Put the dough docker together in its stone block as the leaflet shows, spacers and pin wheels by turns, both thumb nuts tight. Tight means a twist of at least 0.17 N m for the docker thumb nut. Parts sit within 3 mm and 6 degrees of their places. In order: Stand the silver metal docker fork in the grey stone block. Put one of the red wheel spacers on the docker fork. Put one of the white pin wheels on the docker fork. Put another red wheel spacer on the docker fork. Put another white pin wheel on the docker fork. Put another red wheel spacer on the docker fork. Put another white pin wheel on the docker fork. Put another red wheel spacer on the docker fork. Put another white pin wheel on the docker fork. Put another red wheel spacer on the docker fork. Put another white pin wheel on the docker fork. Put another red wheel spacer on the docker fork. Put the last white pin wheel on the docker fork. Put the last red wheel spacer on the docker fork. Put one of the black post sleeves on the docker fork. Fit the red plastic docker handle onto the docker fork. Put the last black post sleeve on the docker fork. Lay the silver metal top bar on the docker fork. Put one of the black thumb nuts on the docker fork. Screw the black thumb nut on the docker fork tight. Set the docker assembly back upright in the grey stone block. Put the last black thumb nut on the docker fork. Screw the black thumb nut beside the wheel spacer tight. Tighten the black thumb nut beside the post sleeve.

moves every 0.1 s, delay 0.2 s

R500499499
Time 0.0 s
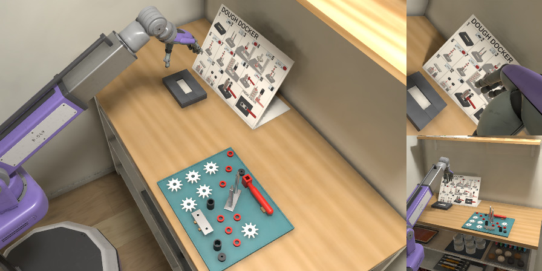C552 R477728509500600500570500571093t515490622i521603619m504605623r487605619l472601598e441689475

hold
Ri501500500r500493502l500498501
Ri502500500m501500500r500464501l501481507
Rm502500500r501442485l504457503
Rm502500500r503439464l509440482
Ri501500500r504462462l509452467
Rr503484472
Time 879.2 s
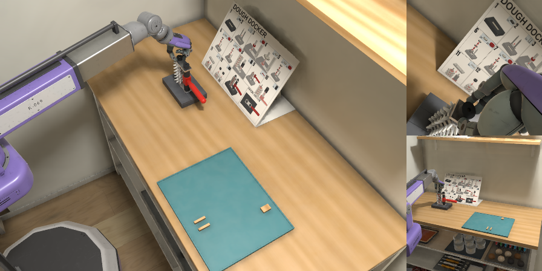C552 R474759544501600499588500548020t519528622i522568623m506560621r492529564l483531556e433710510

Ri501499500m500502501l499501508
Rt499501500
Rt499501500i500499500r500501503l500502505
Rr500501503l500501502
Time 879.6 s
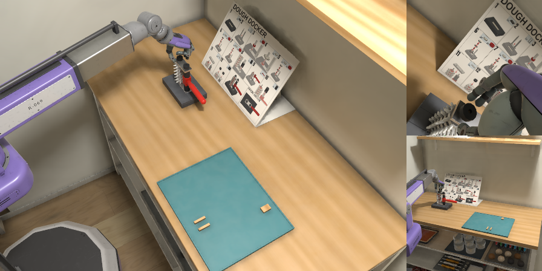C552 R474759544501600499588500548035t516523622i523573623m506573623r492529573l483531565e433710510

Rl500501502
Rr499501501l500500502
R499499500501497500500
R498499502501494500500
R498499502500495500500
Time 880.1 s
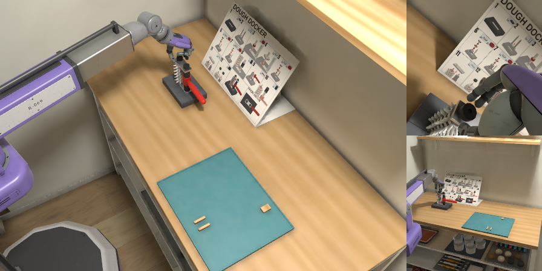C552 R474759544501600499588500548033t515524622i523572623m506571623r492531578l482532569e433710510

R499499500
hold
hold
Rt500503500i500495500m500497500
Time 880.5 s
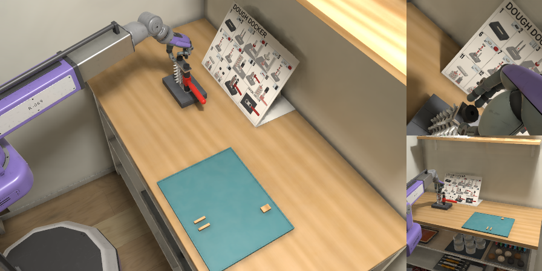C552 R474759545501600499585500553033t515524622i523572623m506571623r491531578l482532570e434710509

Rt500505500i500493500m500495500
Rt500505500i500492500m500495500
Rt500505500i500492499m500495500
Rt500505500i500493499m500495500
Rt499500500i500499500m500495500
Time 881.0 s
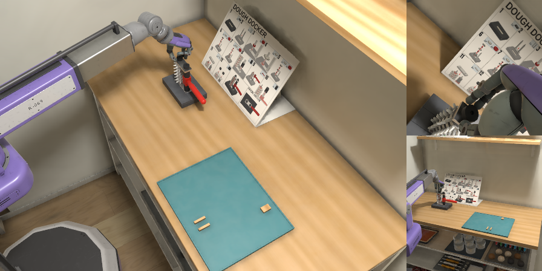C552 R474759545501600499585500553023t515528622i523565623m506567623r491531578l482532570e434710509

Rt500499499m500495500
Rt500508498i500497499m500498499
Rt502524491i498489497m500492496r500499496l501500498
Rt504533486i498484495m499487493l502499496
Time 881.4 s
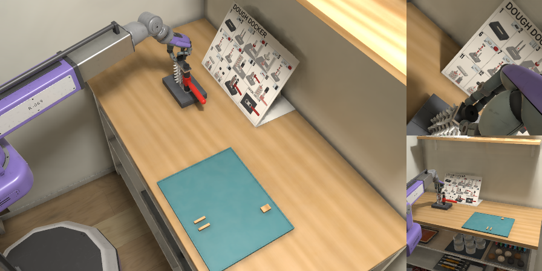C552 R474759545501600499585500553020t515527623i524562623m506562623r491531578l482532570e434710509

Rt504530487m499486493r501499496
Ri497484495r501499496l502500496
Rr500499496l502500496
Rr500499496
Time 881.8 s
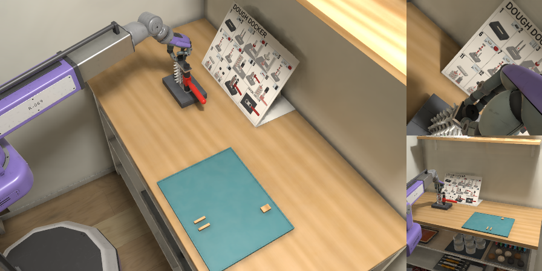C552 R474759545501600499585500553015t515531622i525561623m506562622r492530575l483531566e434710509

Rr500499496l501499496
hold
R500499499500505500500r500499496l500500497
R500499499500512500500r500499496l500500498
R499500499500514500500
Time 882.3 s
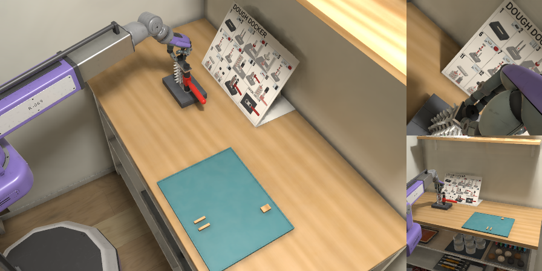C552 R474759545501600499585500553016t515531622i523561623m506562622r492529570l484530561e434710509

R499500499500511500500r500500496l500501498
R499500499500508500500t507532484i497482494m500484492
R500499499500505500500t509535482i497481493m500481491
R500499499500503500500t510538479i497479492m499479489r500501498
